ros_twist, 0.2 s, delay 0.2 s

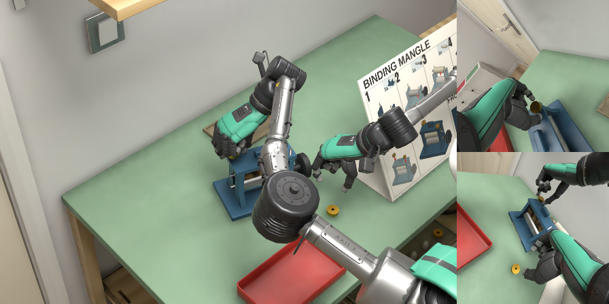R 454 23 923, 0 0 -100, 96 29 0, 26, tips 15 18 125, 16 75 126, 6 44 74, -10 40 66, -21 39 59. L 640 140 957, 0 0 -100, -40 -92 0, 18, tips 15 -23 125, 15 -71 125, 6 -43 74, -10 -41 66, -21 -39 60. Base. Camera -108 850 1967, 52 -49 -70, -68 -74 1

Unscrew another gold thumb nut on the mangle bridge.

right_twist: {linear: {x: 0.000, y: 0.000, z: 0.000}, angular: {x: 0.00, y: 0.00, z: 0.00}}
right_gripper: {position: 0.026}
right_thumb: {thumb_x: 0.000, thumb_y: 0.000, thumb_z: 0.000}
right_index: {index_x: 0.000, index_y: 0.000, index_z: 0.000}
right_middle: {middle_x: 0.000, middle_y: 0.000, middle_z: 0.000}
right_ring: {ring_x: 0.000, ring_y: 0.000, ring_z: 0.000}
right_little: {little_x: 0.000, little_y: 0.000, little_z: 0.000}
left_twist: {linear: {x: -0.004, y: -0.004, z: 0.002}, angular: {x: 0.01, y: 0.01, z: -1.14}}
left_gripper: {position: 0.018}
left_thumb: {thumb_x: 0.000, thumb_y: 0.000, thumb_z: 0.000}
left_index: {index_x: 0.000, index_y: 0.000, index_z: 0.000}
left_middle: {middle_x: 0.000, middle_y: 0.000, middle_z: 0.000}
left_ring: {ring_x: 0.000, ring_y: 0.000, ring_z: 0.000}
left_little: {little_x: 0.000, little_y: 0.000, little_z: 0.000}
cmd_vel: {linear: {x: 0.000, y: 0.000}, angular: {z: 0.00}}
